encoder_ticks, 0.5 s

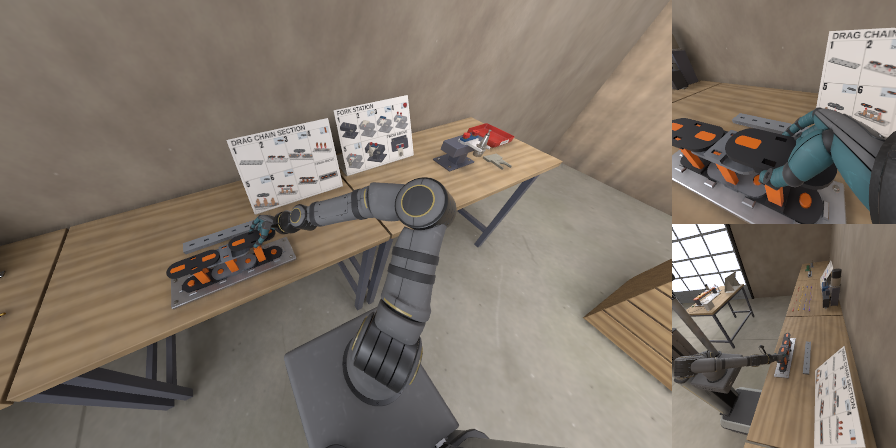R joints 55 48 69 118 -1 0 5, 517 168 127, -2 72 -69, 100 2 0, 34, tips 12 7 104, 13 70 105, 5 38 53. Torso joints 536. Base. Head -26 49. Camera 10 124 686, 60 -29 -75, -44 -90 0
2676,2594,2833,3393,2033,2053,2106,34,12,7,104,13,70,105,5,38,53,536,0,0,2048,1754,2601

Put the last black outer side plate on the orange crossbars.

2672,2612,2822,3395,2024,2041,2097,19,13,23,103,14,55,104,5,38,53,536,0,0,2048,1756,2602
